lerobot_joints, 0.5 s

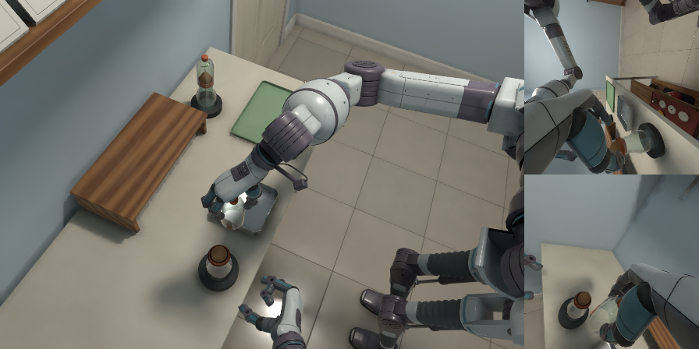R joints 96 7 -67 97 50 -81 36, 677 263 264, 0 0 -100, 72 69 0, 52, tips 22 21 153, 30 93 154, 6 93 155. L joints 123 104 -117 124 -41 32 40, 537 409 190, 80 -16 -57, 19 98 0, 40, tips 22 -17 153, 21 -99 155, 9 -54 93. Torso joints 460. Base. Camera 492 675 1130, 16 -52 -84, -90 -43 9
{"right_j1.pos": 95.7, "right_j2.pos": 7.4, "right_j3.pos": -67.4, "right_j4.pos": 97.4, "right_j5.pos": 49.6, "right_j6.pos": -81.3, "right_j7.pos": 36.2, "right_grip.pos": 43, "right_thumb_x.pos": 21.6, "right_thumb_y.pos": 21.1, "right_thumb_z.pos": 153.0, "right_index_x.pos": 29.7, "right_index_y.pos": 92.9, "right_index_z.pos": 154.4, "right_middle_x.pos": 6.5, "right_middle_y.pos": 93.2, "right_middle_z.pos": 154.6, "left_j1.pos": 123.5, "left_j2.pos": 103.8, "left_j3.pos": -117.2, "left_j4.pos": 124.1, "left_j5.pos": -41.4, "left_j6.pos": 31.7, "left_j7.pos": 40.2, "left_grip.pos": 33, "left_thumb_x.pos": 21.7, "left_thumb_y.pos": -16.8, "left_thumb_z.pos": 153.2, "left_index_x.pos": 21.1, "left_index_y.pos": -99.3, "left_index_z.pos": 155.0, "left_middle_x.pos": 8.6, "left_middle_y.pos": -54.1, "left_middle_z.pos": 92.6, "t1.pos": 459.9, "forward.pos": 0.0, "left.pos": 0.0, "turn_left.pos": 0.0}

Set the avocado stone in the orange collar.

{"right_j1.pos": 95.9, "right_j2.pos": 5.2, "right_j3.pos": -67.8, "right_j4.pos": 95.6, "right_j5.pos": 48.9, "right_j6.pos": -81.4, "right_j7.pos": 36.6, "right_grip.pos": 31, "right_thumb_x.pos": 23.8, "right_thumb_y.pos": 51.6, "right_thumb_z.pos": 146.0, "right_index_x.pos": 29.2, "right_index_y.pos": 73.9, "right_index_z.pos": 150.0, "right_middle_x.pos": 6.3, "right_middle_y.pos": 82.2, "right_middle_z.pos": 151.5, "left_j1.pos": 123.5, "left_j2.pos": 103.7, "left_j3.pos": -117.3, "left_j4.pos": 124.0, "left_j5.pos": -41.3, "left_j6.pos": 31.8, "left_j7.pos": 40.1, "left_grip.pos": 33, "left_thumb_x.pos": 21.7, "left_thumb_y.pos": -16.9, "left_thumb_z.pos": 153.2, "left_index_x.pos": 21.1, "left_index_y.pos": -99.4, "left_index_z.pos": 155.0, "left_middle_x.pos": 8.7, "left_middle_y.pos": -54.0, "left_middle_z.pos": 92.1, "t1.pos": 460.0, "forward.pos": 0.2, "left.pos": 0.0, "turn_left.pos": 0.0}
